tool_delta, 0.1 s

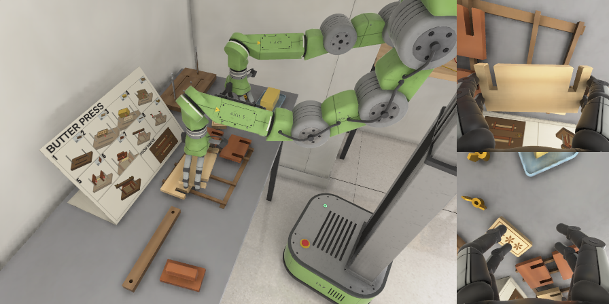R 35 745 912, 0 100 0, 70 0 -71, 81, tips 18 -51 147, 18 47 147, -18 47 147, -18 -47 147. L -88 753 631, 0 100 0, -23 0 -97, 126, tips 18 87 138, 18 -87 138, -18 -87 138, -18 88 138. Base. Camera 819, 0 74 68, 100 0 0

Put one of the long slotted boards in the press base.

R500500500500500481501t500501500i500502500m500502500r500498500 L485490496500499494500t500483507i500526510m500526510r500474510
